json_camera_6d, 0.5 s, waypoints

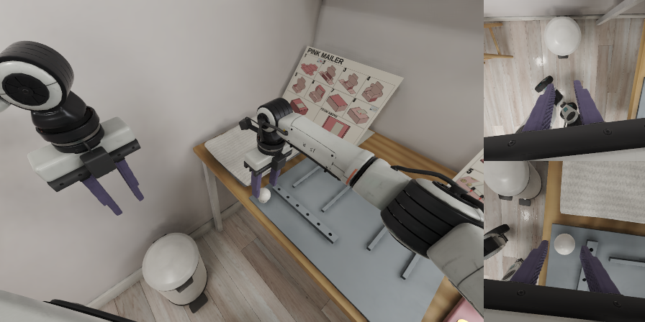R 69 80 632, 0 69 73, 78 -45 43, 60. L -236 81 424, 0 69 73, 69 -52 50, 36. Base. Camera 588, 0 -69 -73
{"right": {"position": [0.069, 0.080, 0.632], "rotation": [-0.622, -0.569, 0.538, 0.783, -0.449, 0.430], "gripper": 0.060}, "left": {"position": [-0.236, 0.081, 0.424], "rotation": [-0.721, -0.503, 0.477, 0.693, -0.523, 0.496], "gripper": 0.036}, "base": [0.000, 0.000, 0.000]}

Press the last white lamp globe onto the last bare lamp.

{"right": {"position": [0.069, 0.101, 0.654], "rotation": [-0.626, -0.565, 0.538, 0.780, -0.454, 0.431], "gripper": 0.060}, "left": {"position": [-0.236, 0.081, 0.424], "rotation": [-0.716, -0.505, 0.482, 0.698, -0.520, 0.492], "gripper": 0.036}, "base": [0.000, 0.000, 0.000]}
